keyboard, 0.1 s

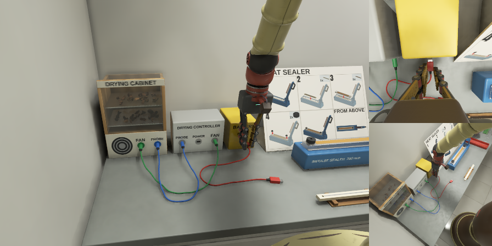R 214 400 684, -1 100 7, 99 0 13, 16. Base. Camera 461, 0 44 90, 100 0 0

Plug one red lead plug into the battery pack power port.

> x16
